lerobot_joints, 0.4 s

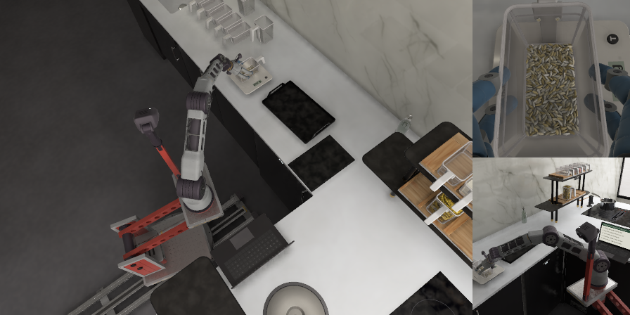R joints -59 52 63 -41 42 159, 821 655 985, 62 17 -77, 27 -96 0, 80, tips 18 -50 147, 18 47 147, -18 45 147, -18 -47 147. Torso joints 385. Base. Camera 467 -774 2701, 5 46 -89, 93 -34 -12
{"j1.pos": -58.6, "j2.pos": 51.8, "j3.pos": 62.6, "j4.pos": -41.2, "j5.pos": 42.0, "j6.pos": 158.7, "grip.pos": 64, "thumb_x.pos": 18.4, "thumb_y.pos": -49.7, "thumb_z.pos": 146.8, "index_x.pos": 18.4, "index_y.pos": 46.7, "index_z.pos": 146.9, "middle_x.pos": -18.4, "middle_y.pos": 45.3, "middle_z.pos": 146.9, "ring_x.pos": -18.4, "ring_y.pos": -47.4, "ring_z.pos": 146.7, "t1.pos": 385.4, "forward.pos": 0.0, "left.pos": 0.0, "turn_left.pos": 0.0}

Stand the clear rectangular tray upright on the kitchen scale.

{"j1.pos": -58.5, "j2.pos": 51.9, "j3.pos": 62.5, "j4.pos": -41.2, "j5.pos": 42.0, "j6.pos": 158.7, "grip.pos": 66, "thumb_x.pos": 18.4, "thumb_y.pos": -51.6, "thumb_z.pos": 146.7, "index_x.pos": 18.4, "index_y.pos": 48.6, "index_z.pos": 146.8, "middle_x.pos": -18.4, "middle_y.pos": 47.1, "middle_z.pos": 146.9, "ring_x.pos": -18.4, "ring_y.pos": -49.2, "ring_z.pos": 146.7, "t1.pos": 385.4, "forward.pos": 0.0, "left.pos": 0.1, "turn_left.pos": 0.0}
